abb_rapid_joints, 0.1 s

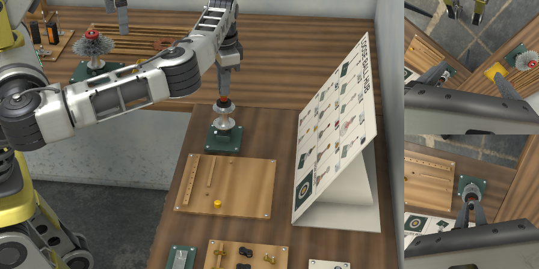R joints 98 6 -97 60 -80 88 -122, 533 -14 154, 0 0 -100, 8 100 0, 14. L joints 131 39 -94 114 128 -97 76, 319 121 324, 0 0 -100, 0 100 0, 110. Torso joints 433. Base. Camera 1 -1300 1046, 28 75 -60, 93 -36 -3
T_ROB_R: MoveAbsJ [97.9,6.1,-97.4,60.1,-79.9,88.1,-121.9], vmax, fine, tool0;
T_ROB_R: g_MoveTo 14.1;
T_ROB_L: MoveAbsJ [130.8,39.0,-94.3,114.0,127.8,-96.6,76.1], vmax, fine, tool0;
T_ROB_L: g_MoveTo 110.0;
Set_torso [433.0];
Set_base [0.0,0.0,0.0];

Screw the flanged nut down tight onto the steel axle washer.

T_ROB_R: MoveAbsJ [98.8,5.9,-99.3,60.2,-78.3,87.0,-95.8], vmax, fine, tool0;
T_ROB_R: g_MoveTo 8.2;
